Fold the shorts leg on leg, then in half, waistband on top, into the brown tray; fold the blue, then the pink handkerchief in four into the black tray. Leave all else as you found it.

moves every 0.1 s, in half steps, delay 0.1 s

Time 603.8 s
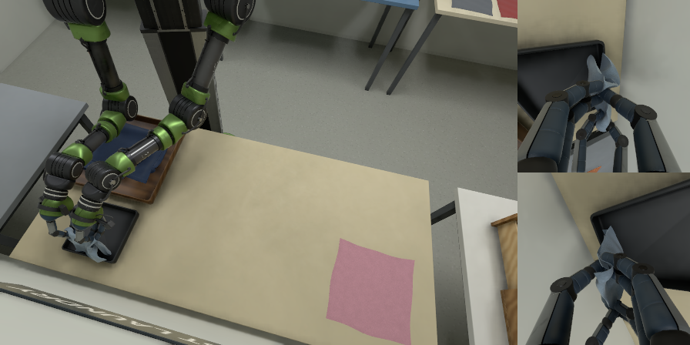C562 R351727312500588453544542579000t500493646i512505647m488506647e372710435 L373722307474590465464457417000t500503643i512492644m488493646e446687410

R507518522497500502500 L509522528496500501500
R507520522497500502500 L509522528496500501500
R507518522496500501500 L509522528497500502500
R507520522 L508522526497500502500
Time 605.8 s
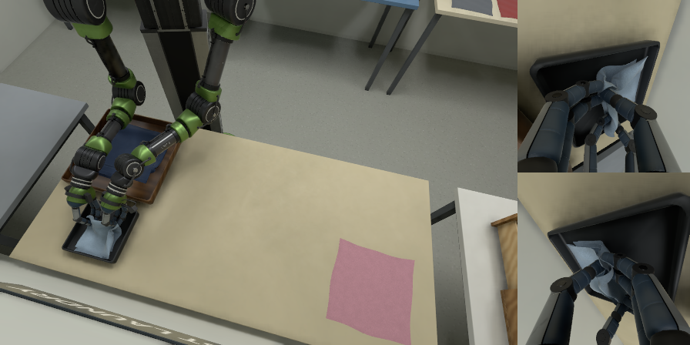C562 R355744328499586449543546577000t500493646i512505647m488506647e376711455 L378742326473588460464453419000t500503643i512492644m488493646e456700427

L503508508
hold
hold
hold
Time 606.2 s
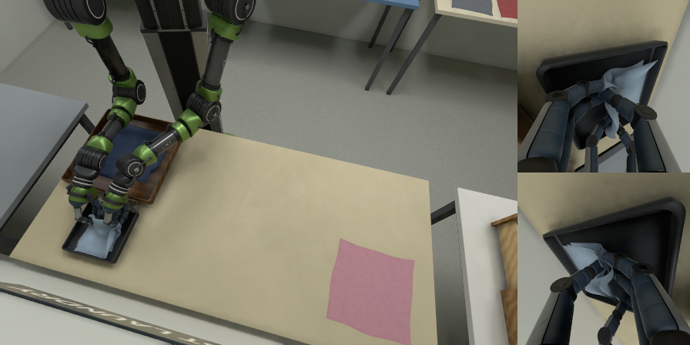C562 R356745329499586449543546577000t500493646i512505647m488506647e376711457 L378744327474588461464453419000t500503643i512492644m488493646e457701428

hold
hold
hold
L504498502
hold
hold
L504498502
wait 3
R502500503503500501500
R503500505 L502498503
R504500509 L503500505503500501500
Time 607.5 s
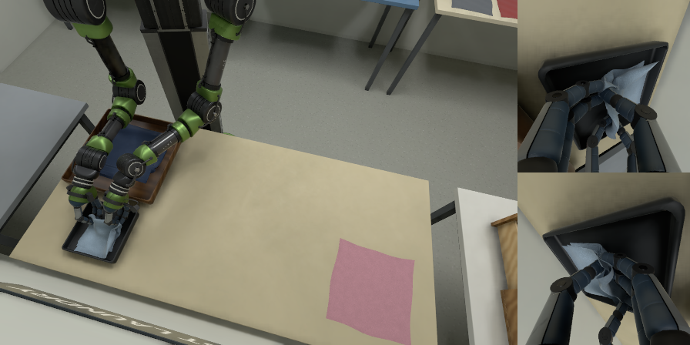C562 R356745329499586449543546578000t500493646i512505647m488506647e376711457 L378744327474588461464454419000t500503643i512492644m488493646e457701428

R503500512502500499500 L504500507
R504500514503500498500 L504500507
R504500514 L503500508
R503500512504500499500 L502498506502500499500
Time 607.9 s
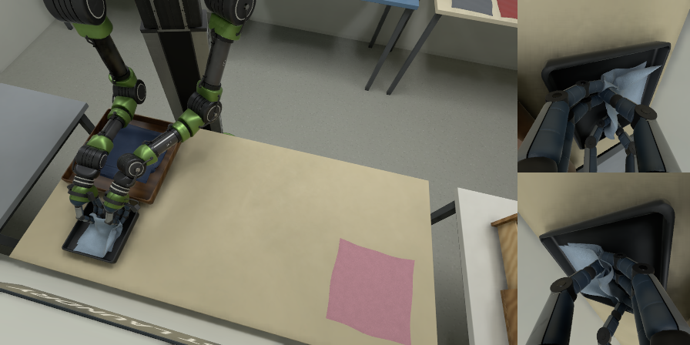C562 R356745331500587451543545578000t500493646i512505647m488506647e376711457 L379744328473589462464454418000t500503643i512492644m488493646e457701428

R504500509 L502498506
hold
hold
R502498503
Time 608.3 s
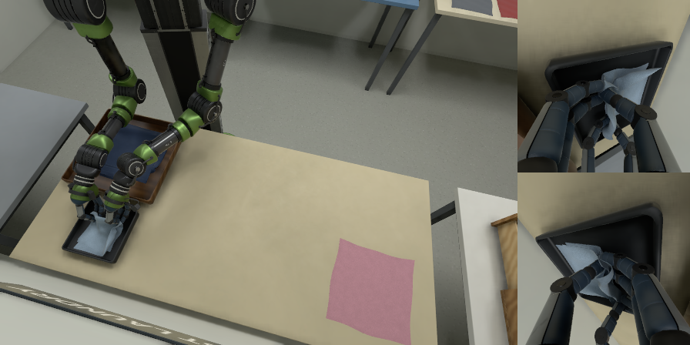C562 R356746332500588453543543579000t500493646i512505647m488506647e376711458 L379744328474589463464455418000t500503643i512492644m488493646e457701429

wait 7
R501496504t500524485i500481489m500480489 L502498503t500482489i500510495m500518491
R502492506501500497500t500507494i500497496m500495496 L501496504t500498497i500500499m500503497
R501488509505500497500t500488499i500513499m500512499 L503492508502500499500t500515501i500489502m500488499
R502486511508500497500t500483500i500518500m500516500 L504488509504500499500t500520502i500486503m500484500
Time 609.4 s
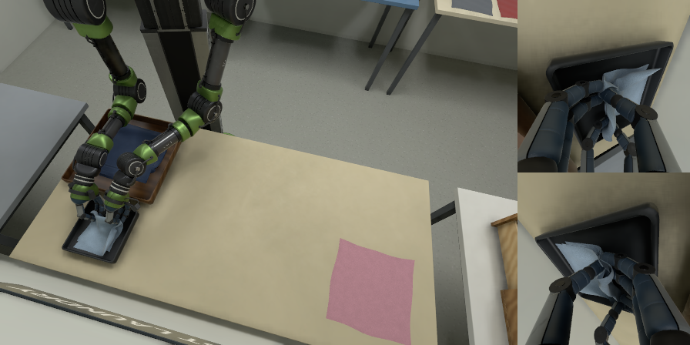C562 R357745333500588453544542579000t500493644i512506646m488507646e376711458 L379744329474589463464455418000t500504643i512491644m488492646e457701429

R504484514511500498500t500481502i500519501m500518501 L504486509506500498500t500521503i500486503m500483501
R505484516512500497500t500490501i500510501m500510501 L502486511506500498500t500510501i500493501m500491501
R505486516514500496500t500497500i500503500m500503500 L503486512508500497500t500503501m500497501
R505486516514500496500 L503486512508502497500
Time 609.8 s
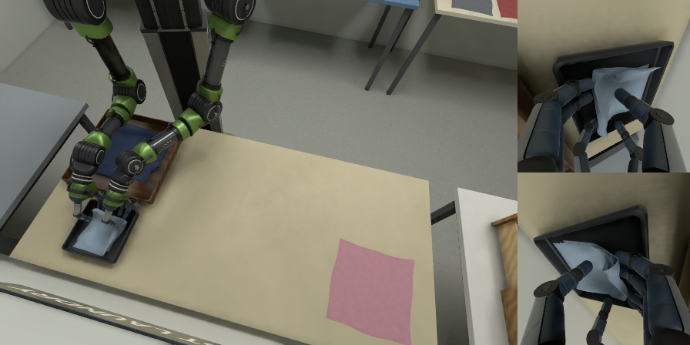C562 R357743335502591458544537582032t500475646i512524647m488523647e376711457 L379742330475590466464458417031t500525645i512477646m488476646e457701429

R505486516514500496500t500501500 L505484511511500498500m500501500
R505486518515500497500 L507484510511500498500
R504486517513500498500 L508484509512500497500
R504486517512500497500 L507484507512500497500
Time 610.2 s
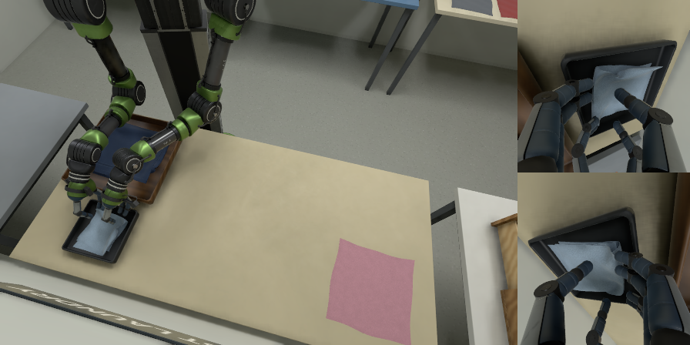C562 R357741337504594466545529584031t500476645i512523647m488523647e376711455 L380740332476593471463463415030t500524646i512477646m488477647e457701428

R505486518512500497500 L508484504511500498500
R503486519511500498500 L506482506511500498500
R502486518508500497500 L508482504511500498500
R503486515506500498500 L507480503511500498500
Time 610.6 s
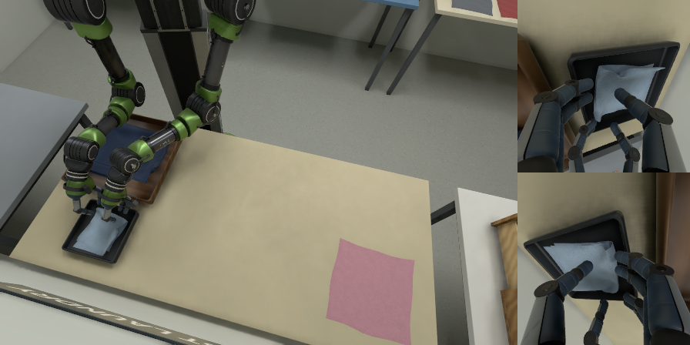C562 R358739340505596472546523586031t500476645i512523647m488523647e375711454 L381738333477595477462470413030t500524646i512477646m488477647e456700427

R502484511 L507482503508500497500
R501482509 L506482501508500497500
R500480507 L506484501508500497500
R499480506 L506482498508500497500
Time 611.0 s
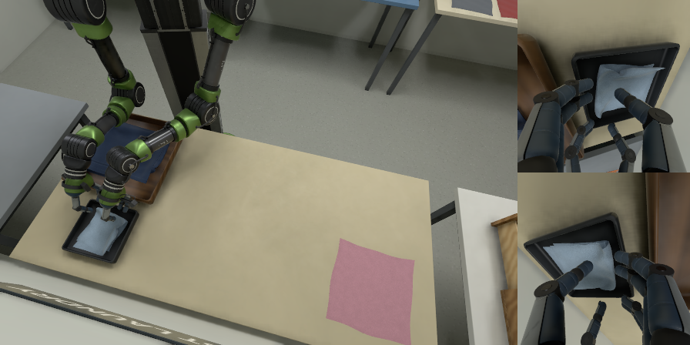C562 R358737342506596473546521586031t500476645i512523647m488523647e375711454 L382735333479596482462475411030t500524646i512477646m488477647e455699425

R499480506 L504482499506500498500
R498478504 L506482498506500498500
R498478504 L506482498506500498500
R498478504 L506482498
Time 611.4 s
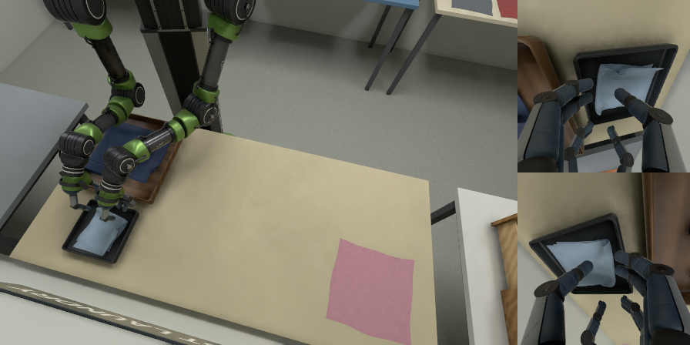C562 R357734342506596474546521586031t500476645i512523647m488523647e375711453 L382733332480597485462479410030t500524646i512477646m488477647e454698423

R498482504 L504486499504500499500
R499484503 L504488499
hold
hold
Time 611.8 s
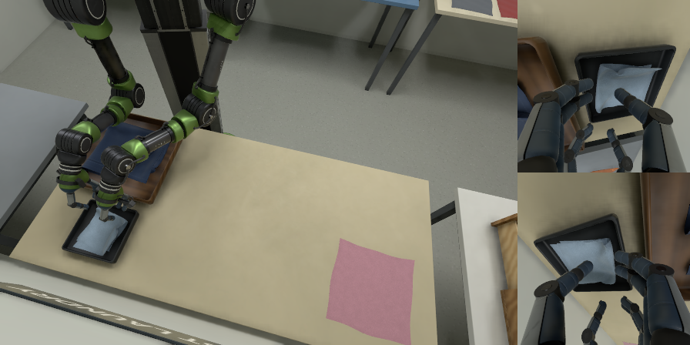C562 R357731343506596474546521586031t500476645i512523647m488523647e375711452 L383731332480597488462481410030t500524646i512477646m488477647e454697421

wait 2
R499498498 L498500497
R496498493502498499500 L493502493
R493500486503498498500 L486506485502498499500
R488500479505498497500 L478512478503498498500
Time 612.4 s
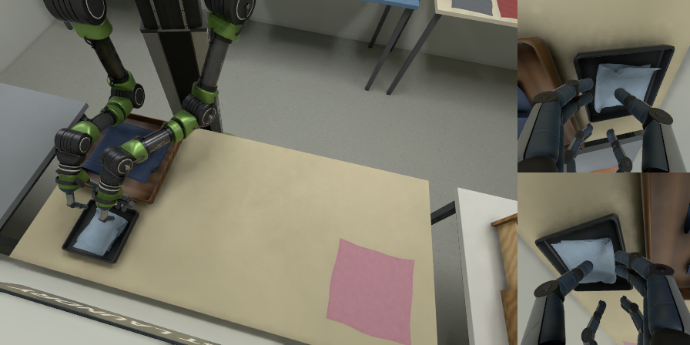C562 R356731342506596474546521586031t500476645i512523647m488523647e375711452 L382731331480597488462481410030t500524646i512477646m488477647e453696420

R484500472506498498500 L472514473503496498500
R481500467508498497500 L470516469
R481502464508498497500 L470518469503498498500
R481502464507498496500 L471520471
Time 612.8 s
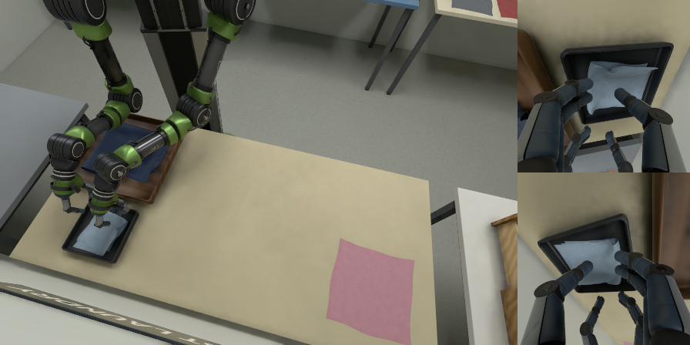C562 R354731338508597477545517588031t500476645i512523647m488523647e374711445 L378733327482598489463483409030t500524646i512477646m488477647e449692416

R485502467507498496500 L474520472502498499500
R487502470507498496500 L477522472
R490504473508498497500 L478526474501500502500
R493506476508498497500 L482528476
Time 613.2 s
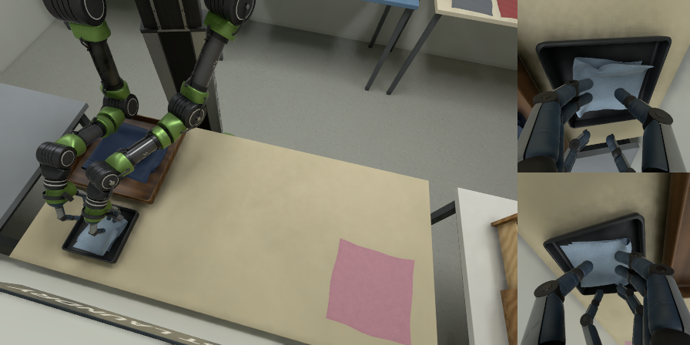C562 R351732332511598482544512589031t500476645i512523647m488523647e372710437 L374737322483598491463485408030t500524646i512477646m488477647e444686411

R496508476508498497500 L486530478503500501500
R496512476508498497500 L489528483
R497514478507498500500 L494526487
R497516481507498500500 L500524493502498499500
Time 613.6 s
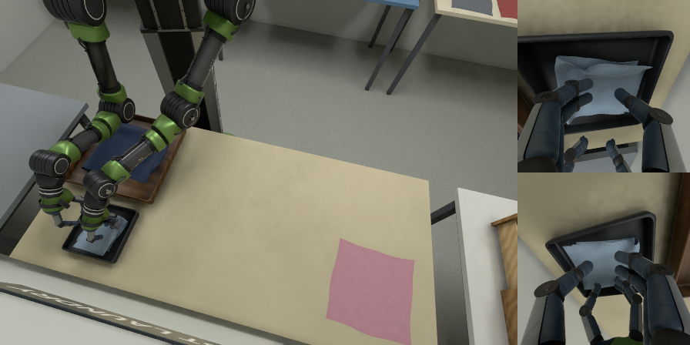C562 R350734328513598486543507590031t500476645i512523647m488523647e370709430 L370742318483598492463486408030t500524646i512477646m488477647e441680406

R498516482507498500500 L504520495
R498518482507498500500 L505516497501496497500
R500520486507498500500 L509512496502496496500
R500522488507498500500 L514508496502496496500
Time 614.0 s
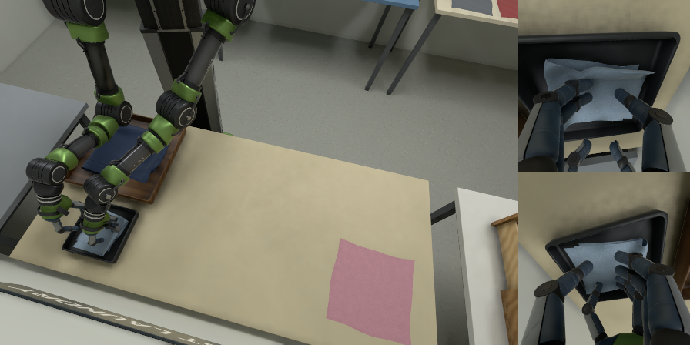C562 R349737324513599491542503591031t500476645i512523647m488523647e369707426 L370746316484598493464487407030t500524646i512477646m488477647e439676403

R502522492507498503500 L520502494504496495500
R503524493507496503500 L526502495504496495500
R506526494505496504500 L527500494504496495500
R507528496506496506500 L528500496504496495500
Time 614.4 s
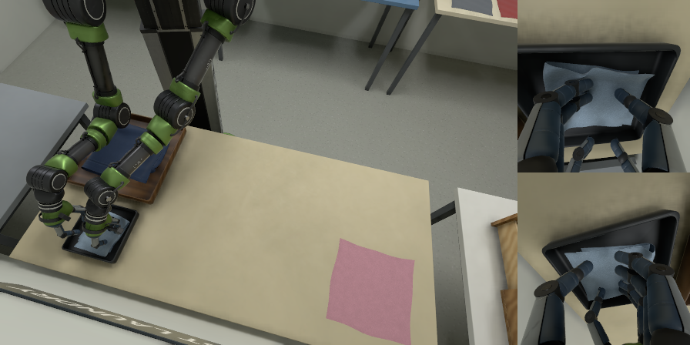C562 R349741322512599495541499591031t500476645i512523647m488523647e369707423 L373747315486599494466490406030t500524646i512477646m488477647e439674401

R508528497506496506500 L524500496
R506528498506496506500 L518500498502498496500
R505522497503498505500 L512498500
R505516497502498503500 Li500500501
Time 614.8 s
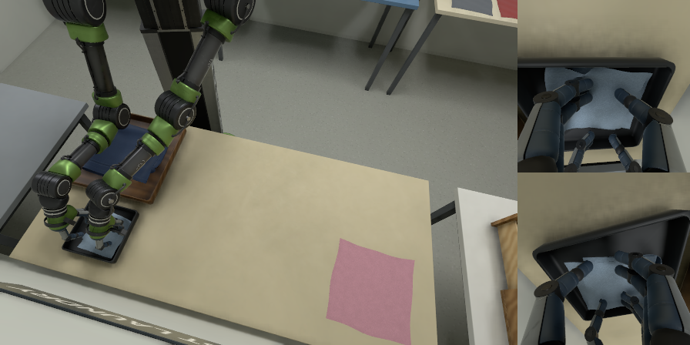C562 R350746322510600499539497592031t500476645i512523647m488523647e369706422 L376748314489599496468493406030t500524646i512477646m488477647e440674400

R503508493
R501504494 L504498502
R497500492
R496498491 Li500499500
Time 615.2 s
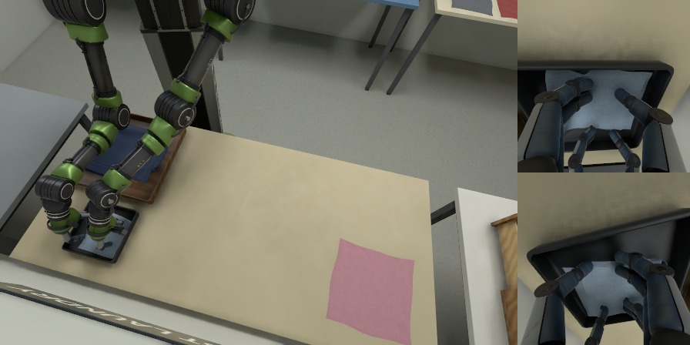C562 R350748320508600500538497592030t500476645i512523647m488523647e369706420 L377748314490599496468493406030t500524646i512477647m488477647e439673400

R497498488
R497500488
R497498488
R498498489
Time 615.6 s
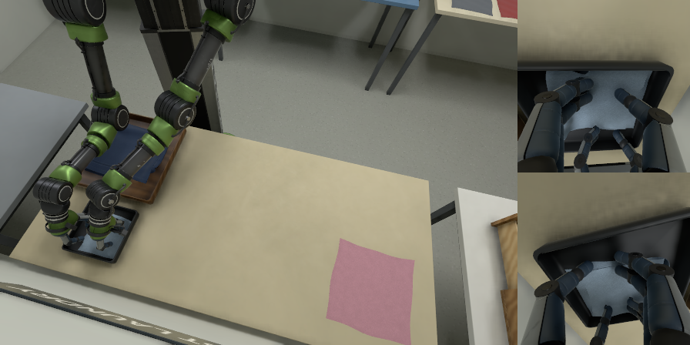C562 R350749318508600500538496592030t500476645i512523647m488523647e369705419 L377748314490599496468493406030t500524646i512477647m488477647e439673400

R499498491
R498498494
hold
R500498500
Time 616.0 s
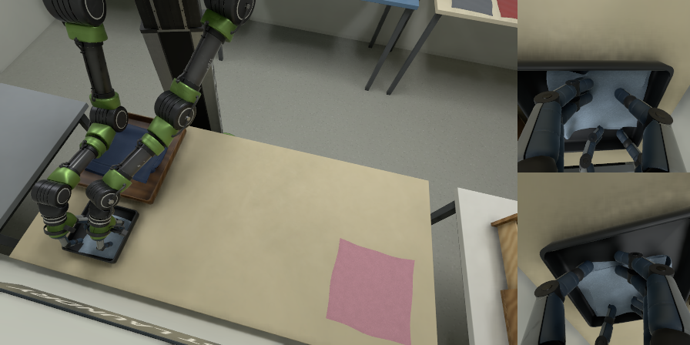C562 R349748317508600500538496592030t500476645i512523647m488523647e368704417 L377748314490599496468493406030t500524646i512477647m488477647e439673400

Li500498501
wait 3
L501498504
R499498503501500502500 Li500498500
R497498502501498502500 L496500505
R495498503 L494500506
R493500504499496503500 L492498506
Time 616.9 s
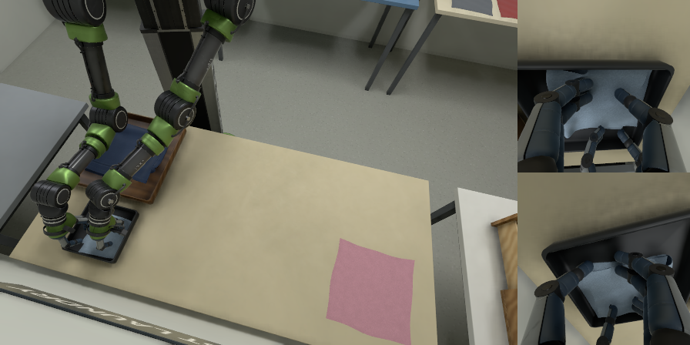C562 R349748316508600501538496592030t500476645i512523647m488523647e368704416 L377748314490599496468493406030t500524646i512477647m488477647e439673400

R493500504 L490498507
R493498504499496503500 L490498507
R493498504 L492500506
R493498504501498502500 L493498504
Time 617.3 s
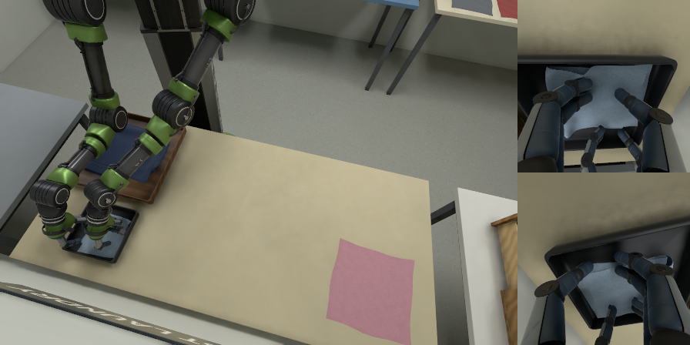C562 R347749317507600501536497593030t500476645i512523647m488523647e368704417 L375748314490599496468493406030t500524646i512476646m488477647e438672400

L496498505i500499501
R497496502 L499496506
R499492503 L501492504i500500501
R501484502 L503486505
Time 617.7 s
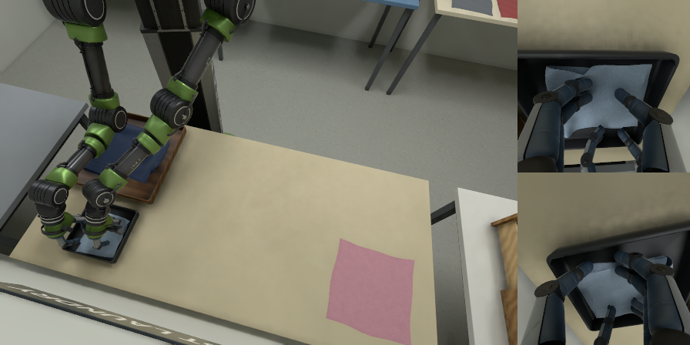C562 R346749317506600501536497593030t500476645i512523647m488523647e367704417 L374748315490599496468493406030t500524646i512476647m488477647e437671399

R502476503498500501500 L503478505
R503466505497500502500 L507466507498500501500i500501500
R506458508494502502500 L511458509i500501499
R506448508492502503500 L512450511497500502500
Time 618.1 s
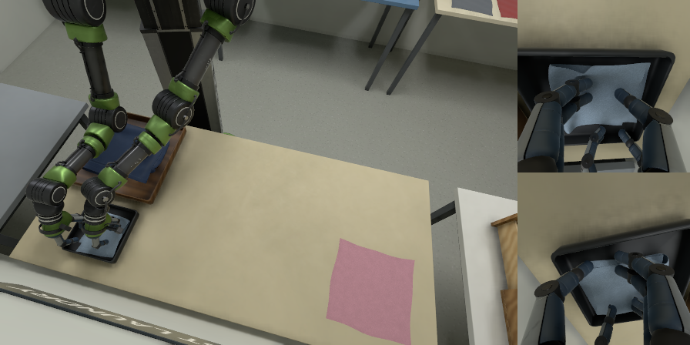C562 R346746317506600501536497593030t500476645i512523647m488523647e368704417 L374745315490599496468493406030t500524646i512476647m488477647e438673401

R505444511492502503500 L513446513
R505442511492502503500 L513444513496500501500
R505444511491502501500 L513444513
R504448509491504501500 L513450513
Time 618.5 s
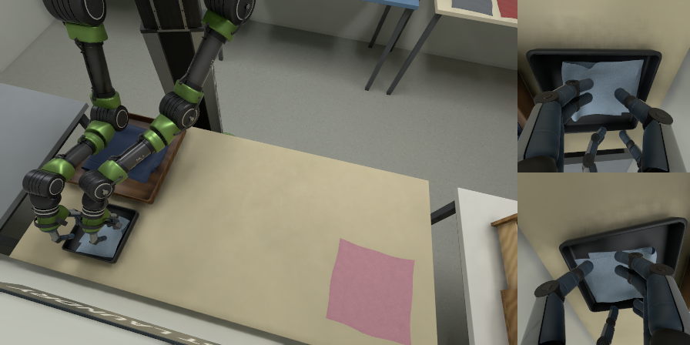C562 R347737318504600496537502593030t500476645i512523647m488523647e368705419 L376737317489599494468491406030t500524646i512477646m488477647e441679405

R504452509 L511454509498500501500
R503462508496502501500 L510464508
R504472507 L507474507
R502484503498500501500 L506484506
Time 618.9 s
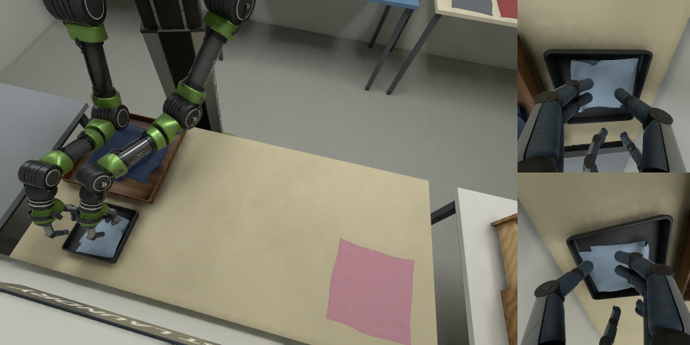C562 R347729320504600492538506592030t500476645i512523647m488523647e368705420 L377730318488599493468490406030t500524646i512477646m488477647e443682407

hold
hold
L501496502
hold
hold
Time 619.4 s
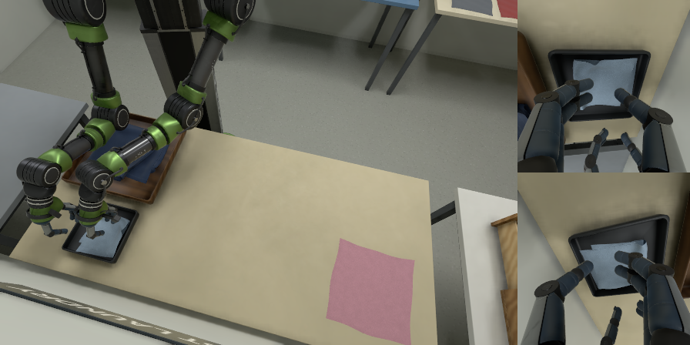C562 R347728320503600491538507592030t500476645i512523647m488523647e368705419 L378728318488599493468490406030t500524646i512477646m488477647e443682407

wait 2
B500503499
B500507498
L504498502 B500512497
R507496503 B500518497
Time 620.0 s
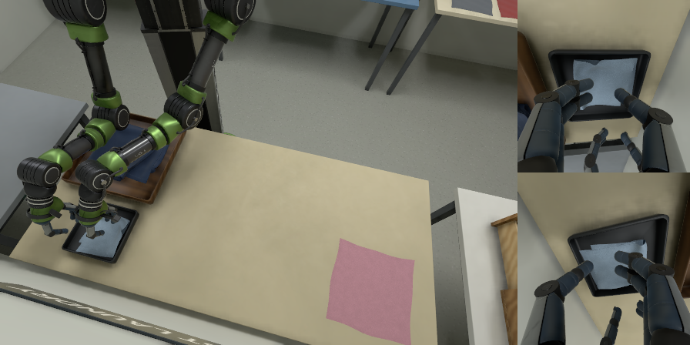C562 R347728320504600491539507592030t500476645i512523647m488523647e370705420 L378728319489599493468490406030t500524646i512477646m488477647e444682407

B499523496
B499528494
B499533493
B500538492
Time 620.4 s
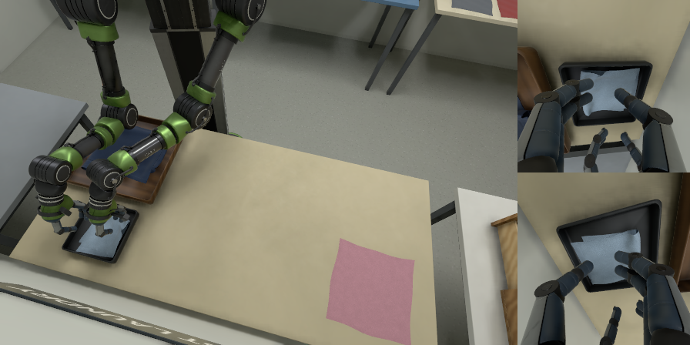C562 R355728322503600491540507592030t500476645i512523647m488523647e378705422 L386728320488599493467490406030t500524646i512477646m488477647e453682408

B500542491
B500546489
B499550489
B499554488
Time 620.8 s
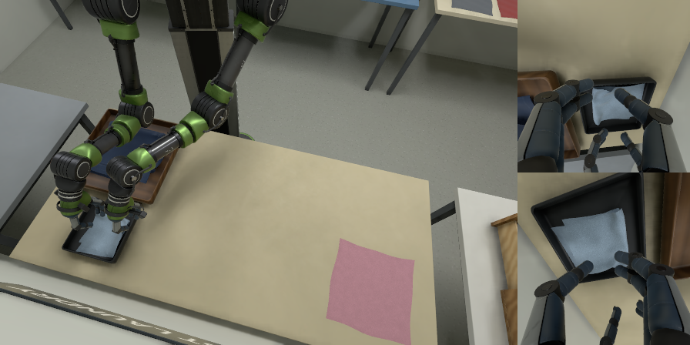C562 R369728326503600491542507590030t500476645i512523647m488523647e394705424 L399728323488599494464490407030t500524646i512477646m488477647e469682408

B499558488
B500561487
B500564486
B500567485
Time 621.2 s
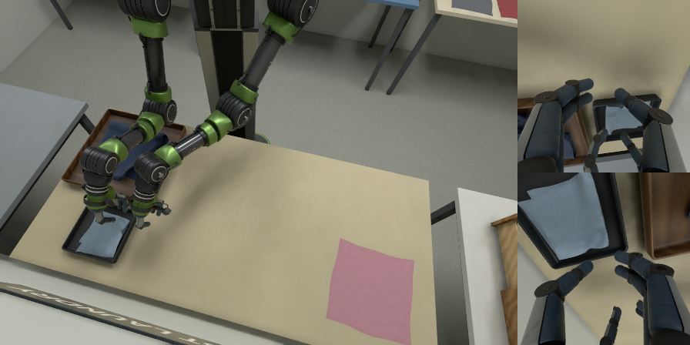C562 R388728330503600491545507589030t500476645i512523647m488523647e417705428 L418728326488599494461490409030t500524646i512477646m488477647e490682409

B499569485
B499571485
B499573484
B500575484
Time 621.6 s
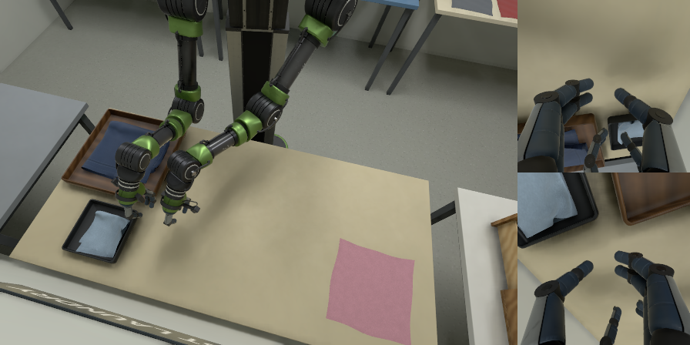C562 R410728334502600491549507587030t500476645i512523647m488523647e444705431 L441728329488599495457490411030t500524646i512477646m488477647e517682409

B500575484
B500576484
B499576483
B499576483
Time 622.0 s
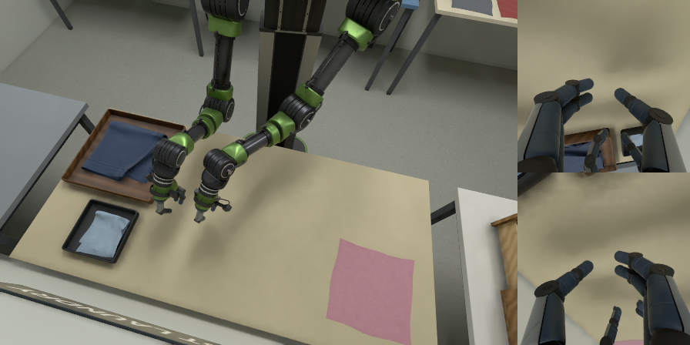C562 R436728338502600491553507584030t500476645i512523647m488523647e474705432 L466728331487599495452490413030t500524646i512477646m488477647e545682407

B499575484
B500575484
B500573484
B500572484
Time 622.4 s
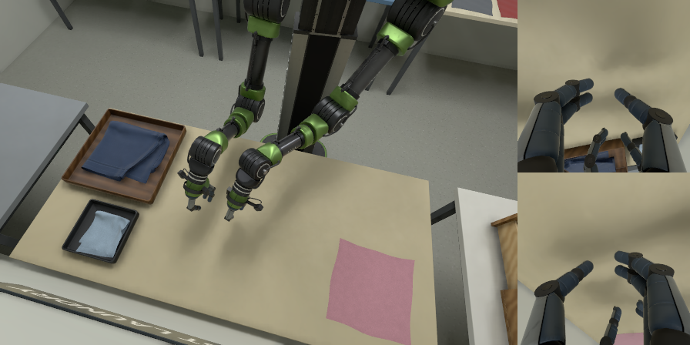C562 R461728340501600491558507581030t500476645i512523647m488523647e504705433 L491728332487599496448490415030t500524646i512477646m488477647e574682404

B499570485
B499568485
B499565486
B500562487
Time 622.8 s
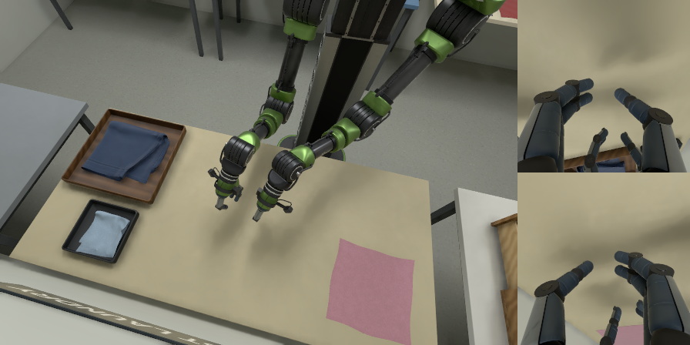C562 R485728341501600491561507579030t500476645i512523647m488523647e532705432 L514728331487599497444490418030t500524646i512477646m488477647e601682400

B500559487
B500555488
B499551489
B499548490
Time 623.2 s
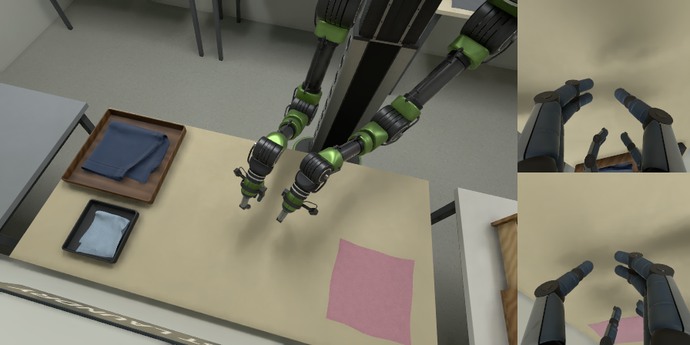C562 R505728341501600491564507576030t500476645i512523647m488523647e556705430 L534728330487599497441490420030t500524646i512477646m488477647e623682395

B499544490
B500539491
B500534493
B500529494
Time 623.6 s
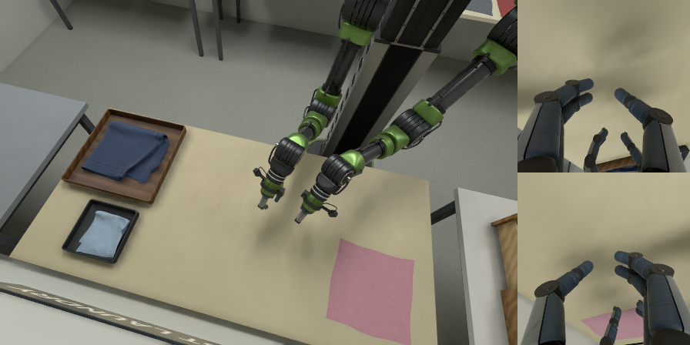C562 R521727341500600491567507574030t500476645i512523647m488523647e573705428 L549727329487599497439490422030t500524646i512477646m488477647e640682391

B499524494
B499520495
B500515497
B500509498
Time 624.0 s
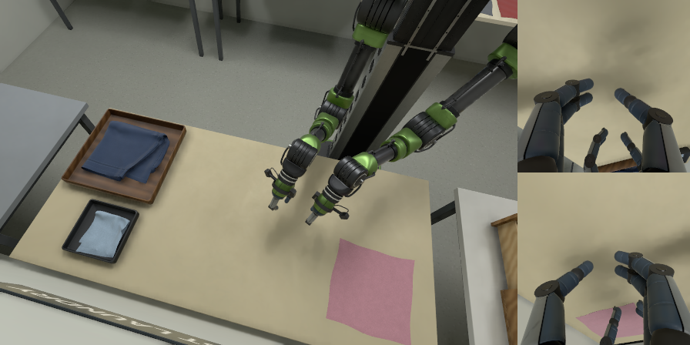C562 R529728340500600491568507573030t500476645i512523647m488523647e583705426 L557728328487599498437490423030t500524646i512477646m488477647e649682389

hold
hold
hold
hold
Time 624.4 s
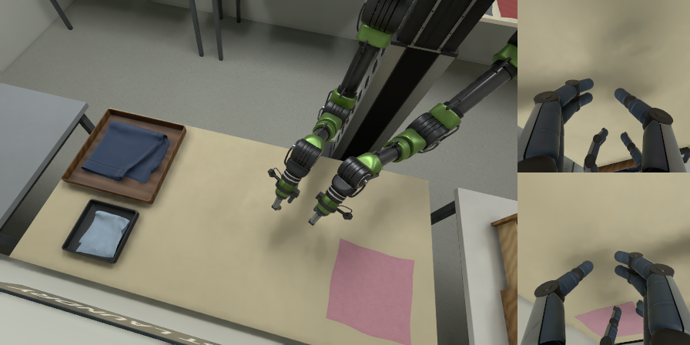C562 R531728340500600491568507573030t500476645i512523647m488523647e585705426 L559728328487599498437490423030t500524646i512477646m488477647e651682388

hold
hold
hold
hold
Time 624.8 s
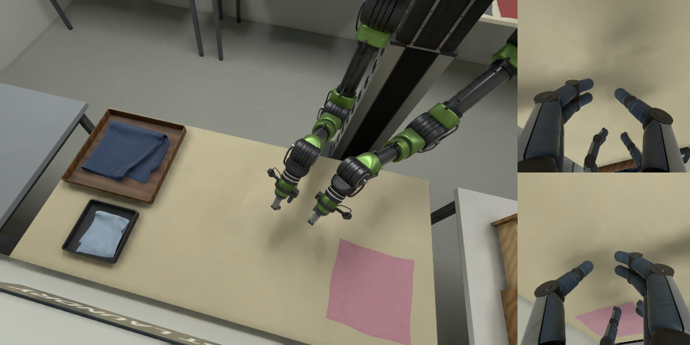C562 R531728340500600491568507573030t500476645i512523647m488523647e585705426 L559728328487599498437490423030t500524646i512477646m488477647e651682388

hold
R507498496t500498500i500502500m500502500 L509498496t500502500i500498500m500498500
R512498490500498500500 L518498488500498500500
R520498480501496502500t500498500 L529498479500496500500i500498500
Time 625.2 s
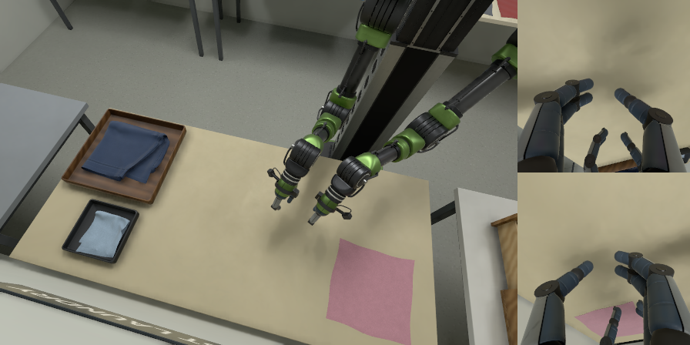C562 R531728340500600491568507573031t500476645i512524647m488523647e585705426 L559728328487599498437490423031t500525646i512477646m488477647e651682388

R526498474501494502500 L539500472502494499500
R532498465501492502500 L550500463501492497500
R539498458502490499500 L559500454501490497500
R544500450502490499500 L567500446501490497500
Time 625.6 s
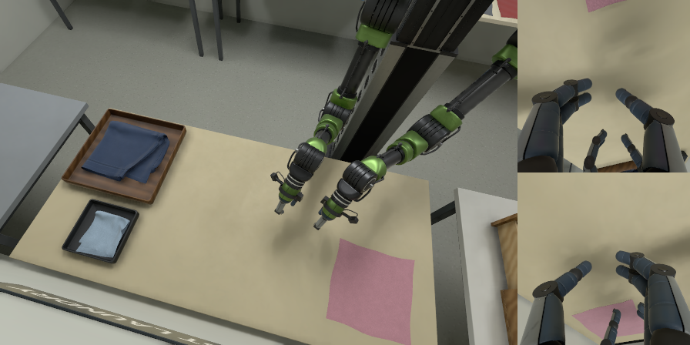C562 R534728336500600492566506575034t500474645i512525647m488525647e586705424 L564728324487599498439490421034t500526646i512475647m488475647e654684387

R549500446503490501500 L575500439502488496500
R551500443501488502500 L578502437502488496500
R552502441501488502500 L580502436502488496500
R552504441503488501500 L580504436501488497500
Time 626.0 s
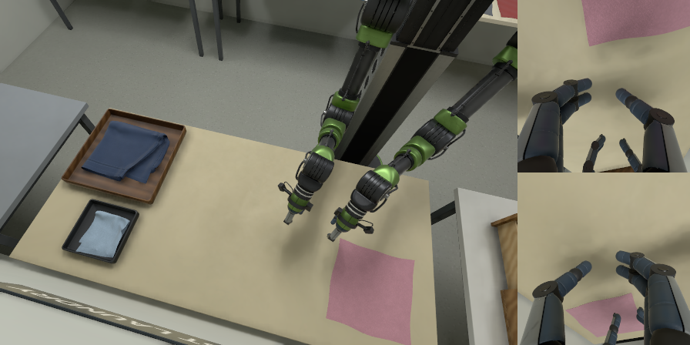C562 R541728327500600493561505579034t500474645i512525647m488525647e586703419 L575728314489599498444492417034t500526646i512475647m488475647e658686383

R552504441503488501500 L580504436499488496500
R552506441503488501500 L580506436499486496500
R552506441501488502500 L580508436501486494500
R552508441501488502500 L581508437502486496500
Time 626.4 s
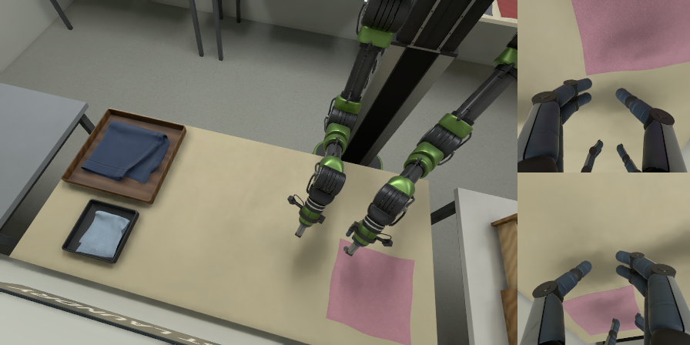C562 R550729317500600495556504583034t500474645i512525647m488525647e588700412 L588729303492600498450494414034t500526646i512475647m488475647e663687380

R551508440500488500500 L581510437502488496500
R552512441502488499500 L581512437501488497500
R551512440502488499500 L580514436501488497500
R552514441503488501500 L580514436501488497500
